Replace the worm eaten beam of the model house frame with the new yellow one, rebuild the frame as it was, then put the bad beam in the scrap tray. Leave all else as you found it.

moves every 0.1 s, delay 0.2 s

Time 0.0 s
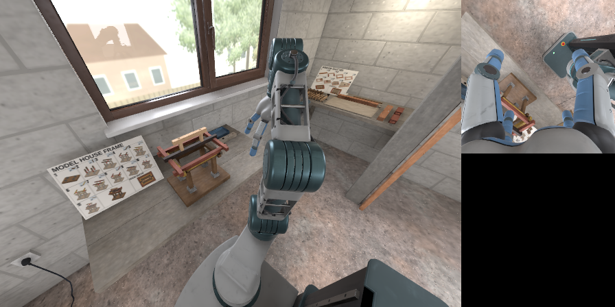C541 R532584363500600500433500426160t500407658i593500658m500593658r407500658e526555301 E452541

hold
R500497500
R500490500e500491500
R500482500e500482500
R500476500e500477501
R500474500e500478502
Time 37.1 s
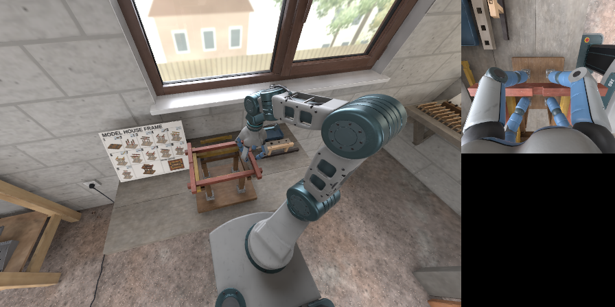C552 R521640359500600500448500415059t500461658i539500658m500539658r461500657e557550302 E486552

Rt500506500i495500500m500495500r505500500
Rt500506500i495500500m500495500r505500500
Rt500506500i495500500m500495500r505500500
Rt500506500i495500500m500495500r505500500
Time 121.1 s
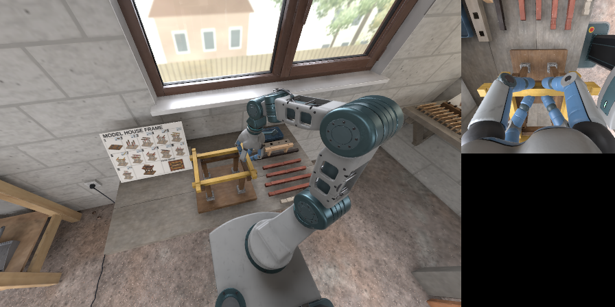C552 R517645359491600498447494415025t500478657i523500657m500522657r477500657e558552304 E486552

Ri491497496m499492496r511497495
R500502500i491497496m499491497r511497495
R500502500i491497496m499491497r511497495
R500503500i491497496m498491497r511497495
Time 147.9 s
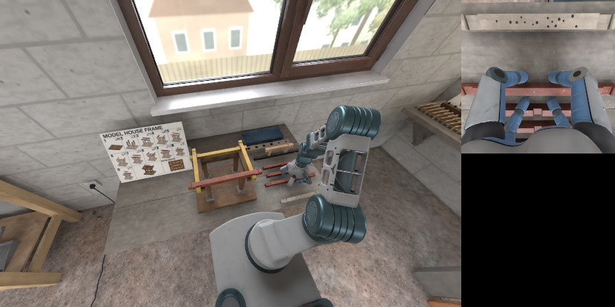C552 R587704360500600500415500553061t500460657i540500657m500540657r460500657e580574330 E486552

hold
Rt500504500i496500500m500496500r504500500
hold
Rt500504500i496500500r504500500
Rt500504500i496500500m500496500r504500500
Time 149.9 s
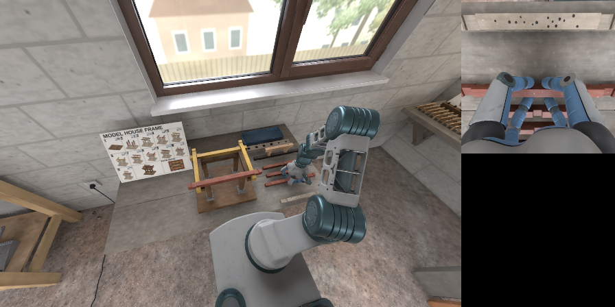C552 R587704360500600500415500553035t500477657i523500657m500530657r474500657e580574330 E486552

Ri489500495r514500494
hold
R500498501
R500497501i491500496
R500496501
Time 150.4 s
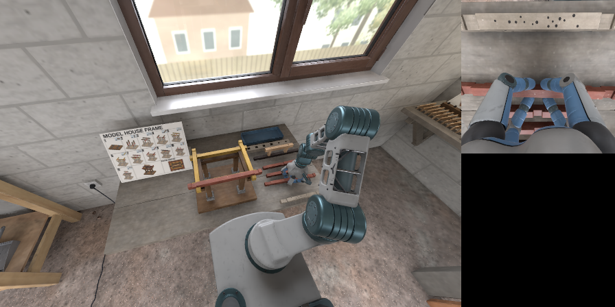C552 R587704360500600500415500553028t500479656i520500656m500526656r476500657e580574330 E486552

R500494500
R500492500
R499491500
R499490500
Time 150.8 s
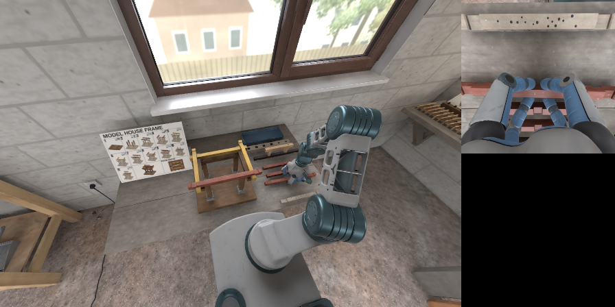C552 R587702360500600500415500553028t500479656i520500656m500526656r476500657e580572329 E486552

R499488499
R500486499
R500480499
R500470500
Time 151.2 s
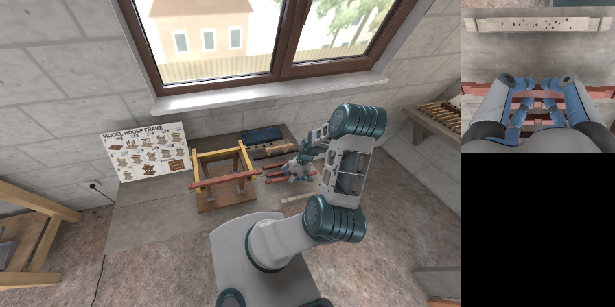C552 R587697360500600500415500553028t500479656i520500656m500526656r476500657e579569325 E486552

R500460501
R499452501
R498447502
R498446505
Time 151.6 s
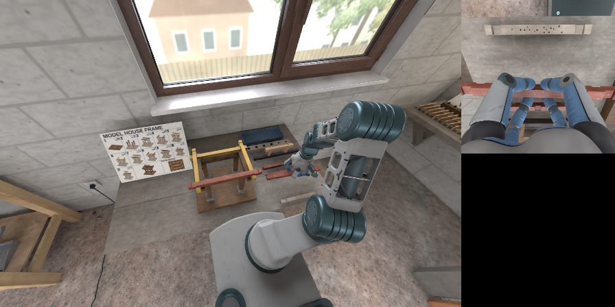C552 R587681360500600500415500553028t500479656i520500656m500526656r476500657e577560315 E486552

R498447507
R498447508
R497448509
R495450510
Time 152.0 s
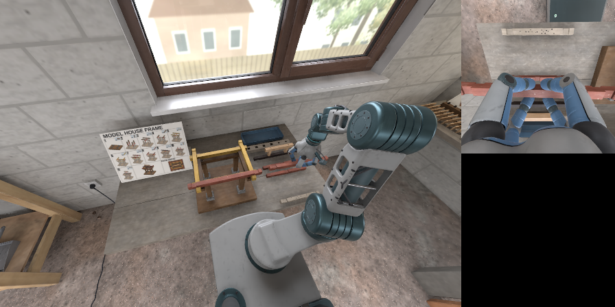C552 R586658362501600500415500553028t500479656i520500656m500526656r476500657e573553303 E486552

R487454511
R476459512i492499496m499492497r514499494
R463470511
R452483509e490500502
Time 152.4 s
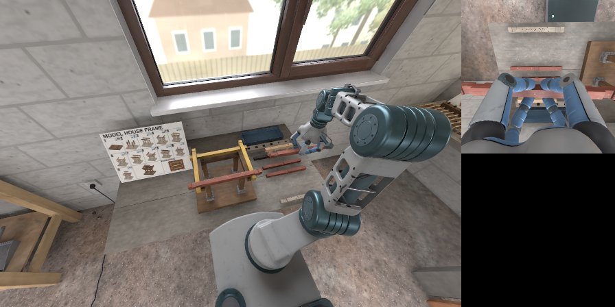C552 R581639367500600500415500553028t500479656i520500656m500526656r476500657e570551299 E486552

R447493506
R446498503
R446499503
R447500503500499501500
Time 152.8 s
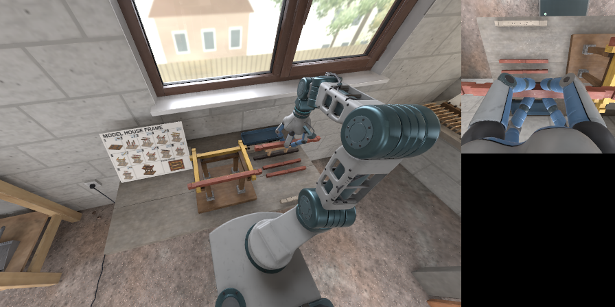C552 R560634369501600500415501553028t500479656i520500656m500526656r476500657e565551300 E486552

R448500503
R447499504
R447499504i492499497m499492497r514499494
R448500503i492499497m499492497r514499494
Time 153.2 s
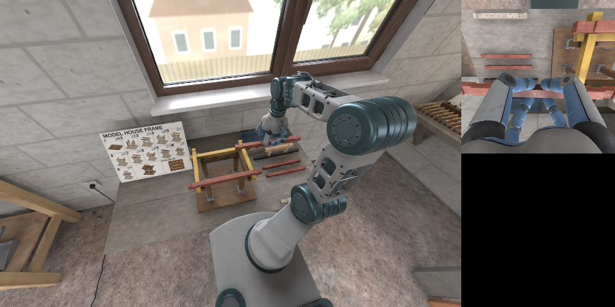C552 R537634371500600500415500552028t500479656i520500656m500526656r476500657e559551304 E486552

R451500503i492499497m499492497r514499494
R454500505i492499496m499492497r514499493
R457500506i492499496m499492497r514499493
R460499506i492499496m499492497r514499493
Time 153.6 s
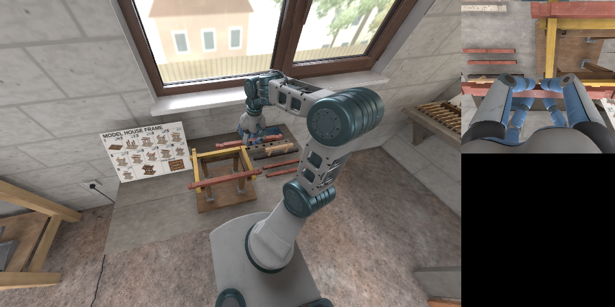C552 R516634372501600500415501552028t500479656i520500656m500526656r476500657e550551312 E486552

R462499504i492498496m499492497r514498494
R465501503i492498496m499492497r514498494
R468503502i492498497m499492497r514498494
R472505501i492498497m499492497r514498494
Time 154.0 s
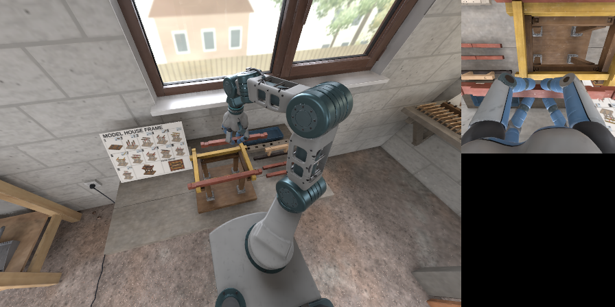C552 R500634374500600500415500552028t500479656i520500656m500526656r476500657e542552318 E486552

R476506500i492498497m499492497r514498494
R479508498i492498496m499492497r514498493e489506507
R482508497i492498496m499492497r514498494
R486507497i492498496m499492497r514498494
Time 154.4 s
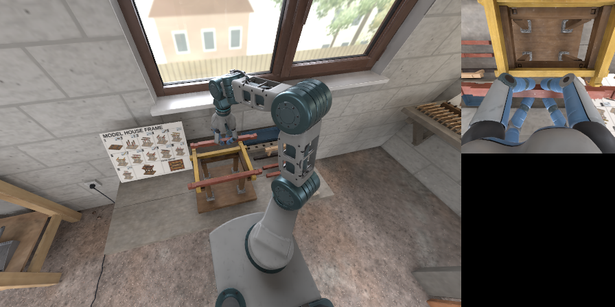C552 R489636374500600500415500552028t500479656i520500656m500526656r476500657e535554322 E486552

R488506498i492498496m499492497r514498493
R490506498i492498496m499492497r514498493
R494504498i492498497m499492497r514498494
R496503499i492498497m499492497r514498494
